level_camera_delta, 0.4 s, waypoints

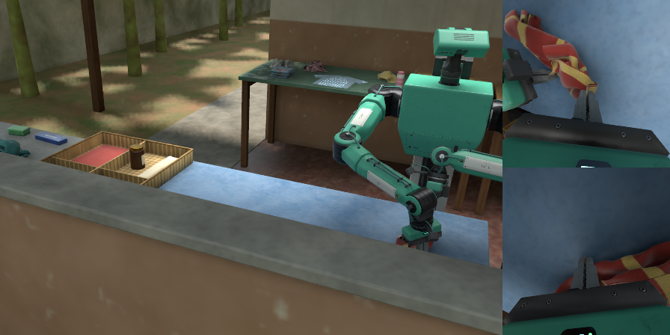R 569 886 1294, 20 98 5, -95 21 -25, 3. L 623 815 1424, -15 93 -34, 46 37 80, 3. Base. Camera 903, 1 41 91, 100 -2 0

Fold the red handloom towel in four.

R498501500501500498501 L500500500500500500501 B500500500
